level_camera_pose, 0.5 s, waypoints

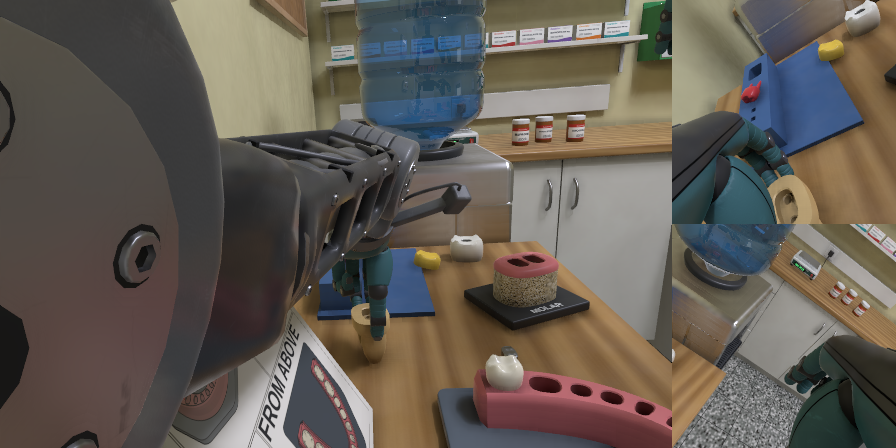R 436 -21 575, 0 100 0, 7 0 100, 96, tips 15 -12 123, 21 106 124, 4 106 125, -13 107 122. L 21 264 485, 0 100 0, 16 0 -99, 51, tips 15 -12 124, 24 -78 125, 7 -78 125, -10 -40 66. Base. Camera 323, -2 29 96, 100 8 0
R609495394500600500507500600096t500500500i500500500m500500500r500500500 L505566371500600500516500401051t500500500i500500500m500500500r500500500 B500500500

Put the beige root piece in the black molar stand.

L505563371500600500516500401034t501481498i499510499m499509498r500500495
